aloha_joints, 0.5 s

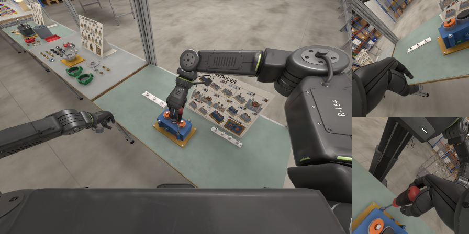R joints 96 23 -104 91 134 -75 -89, 417 -9 1148, 0 0 -100, -84 55 0, 37, tips 13 15 104, 20 64 105, 5 64 105, -8 34 56, -18 33 50. L joints 44 87 -71 127 42 -42 50, 421 325 1042, 0 0 -100, -99 17 0, 10, tips 13 -24 105, 13 -56 106, 5 -37 62, -9 -34 55, -18 -33 50. Torso joints 893. Base. Head 0 56. Camera 126 3 1551, 56 0 -83, 0 -100 0
[0.764, 1.516, -1.234, 2.214, 0.727, -0.732, 0.879, 0.12, 0.013, -0.024, 0.105, 0.013, -0.056, 0.106, 0.005, -0.037, 0.062, -0.009, -0.034, 0.055, -0.018, -0.033, 0.050, 1.684, 0.406, -1.810, 1.593, 2.335, -1.309, -1.556, 0.45, 0.013, 0.015, 0.104, 0.020, 0.064, 0.105, 0.005, 0.064, 0.105, -0.008, 0.034, 0.056, -0.018, 0.033, 0.050, 0.893, 0.000, 0.000, 0.000, 0.000, 0.976]

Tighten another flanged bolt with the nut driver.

[0.764, 1.516, -1.234, 2.212, 0.729, -0.731, 0.878, 0.12, 0.013, -0.023, 0.105, 0.013, -0.055, 0.106, 0.005, -0.036, 0.062, -0.009, -0.034, 0.055, -0.018, -0.033, 0.050, 1.633, 0.386, -1.742, 1.561, 2.284, -1.397, -1.583, 0.17, 0.013, 0.020, 0.104, 0.020, 0.057, 0.105, 0.005, 0.056, 0.105, -0.008, 0.034, 0.055, -0.017, 0.033, 0.049, 0.893, 0.000, 0.000, 0.000, -0.002, 0.976]
